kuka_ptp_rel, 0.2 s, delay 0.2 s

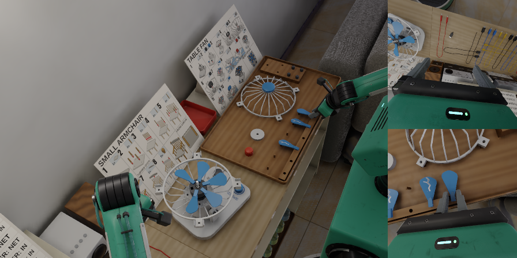R joints 80 110 -118 126 -140 33 51, 356 -553 40, 52 -8 -85, -16 -99 0, 20. L joints 105 56 -75 100 105 -115 49, 537 333 429, 0 0 -100, 0 100 0, 110. Torso joints 606. Base. Camera 140 598 1322, 37 -53 -76, -87 -47 -10

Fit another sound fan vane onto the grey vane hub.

R: PTP_REL {A1 0.00, A2 -0.02, A3 -0.03, A4 0.06, A5 -0.02, A6 0.08, A7 0.08}
R: GRIP(13.9)
